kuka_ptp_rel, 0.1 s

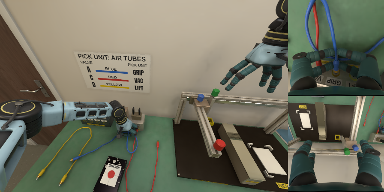R joints 129 50 -105 78 -69 110 119, 493 -316 408, 0 0 -100, 0 100 0, 112, tips 19 -66 131, 19 66 131, -19 66 131, -19 -66 131. L joints 87 36 -113 88 95 -54 -43, 503 129 24, 3 -20 -98, 5 98 -20, 2, tips 19 8 109, 19 -10 108, -19 -11 108, -19 12 108. Torso joints 768. Base. Camera 140 7 620, 77 7 -63, 9 -100 0

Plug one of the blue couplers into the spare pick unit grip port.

R: PTP_REL {A1 -0.08, A2 -0.13, A3 -0.02, A4 -0.20, A5 -0.02, A6 -0.03, A7 -0.09}
L: PTP_REL {A1 -0.21, A2 -0.39, A3 0.09, A4 -0.65, A5 -0.11, A6 0.18, A7 -0.30}
L: GRIP(0.0)
